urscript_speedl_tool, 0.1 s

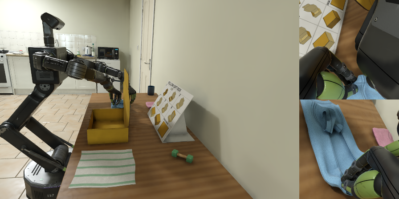R -245 443 1300, 1 100 -3, 58 2 82, 0, tips 16 43 124, 21 49 125, 3 53 126, -13 47 122, -27 49 110. L -139 441 1325, 1 100 -4, -65 4 76, 1, tips 14 -35 125, 20 -51 126, 4 -52 126, -13 -47 121, -28 -49 109. Base. Camera 511, 2 29 96, 100 -5 0

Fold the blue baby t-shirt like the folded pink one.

speedl(in_tool([0.084, 0.088, -0.112, 0.12, -0.13, 0.02]), a=5) # right
rq_move(255) # right
set_thumb([0.000, 0.000, 0.000]) # right
set_index([0.000, 0.000, 0.000]) # right
set_middle([0.000, 0.000, 0.000]) # right
set_ring([0.000, 0.000, 0.000]) # right
set_little([0.000, 0.000, 0.000]) # right
speedl(in_tool([-0.063, 0.120, -0.115, 0.25, 0.16, 0.00]), a=5) # left
rq_move(255) # left
set_thumb([0.000, 0.000, 0.000]) # left
set_index([0.000, 0.000, 0.000]) # left
set_middle([0.000, 0.000, 0.000]) # left
set_ring([0.000, 0.000, 0.000]) # left
set_little([0.000, 0.000, 0.000]) # left
set_base([0.000, 0.000, 0.00])
